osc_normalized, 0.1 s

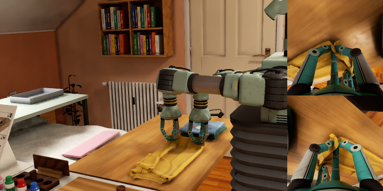R 397 -76 44, 5 0 -100, 0 100 0, 9, tips 0 -10 147, 9 9 147, -10 9 147. L 526 -76 43, -2 0 -100, 0 -100 0, 10, tips 0 11 147, 11 -9 148, -10 -10 147. Base. Camera -105 1273 558, 48 -85 -21, -87 -49 -5

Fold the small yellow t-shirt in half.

[-0.002, 0.035, 0.062, 0.000, 0.000, 0.000, 1.00, 0.000, 0.000, 0.000, 0.000, 0.000, 0.000, 0.000, 0.000, 0.000, -0.001, 0.033, 0.058, 0.000, 0.000, 0.000, 1.00, 0.000, 0.000, 0.000, 0.000, 0.000, 0.000, 0.000, 0.000, 0.000, 0.000, 0.000, 0.000]
